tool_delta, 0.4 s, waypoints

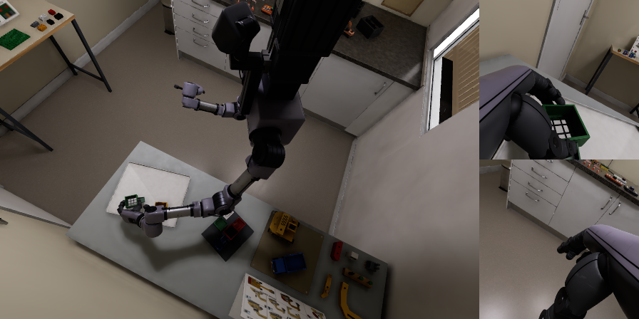R -134 1161 968, -16 99 6, 36 0 93, 96, tips 15 -12 123, 26 105 124, 5 106 125, -16 106 122, -40 102 103. L -373 1185 293, -22 58 79, 96 0 27, 49, tips 14 -14 124, 23 -78 125, 5 -78 125, -11 -40 61, -27 -38 55. Base. Camera 1252, 13 90 43, 99 -14 0

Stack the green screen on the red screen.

R500500500500500500500 L505536451526501482485t506454485i498524495m500524493r500499496l500499497 B500500500
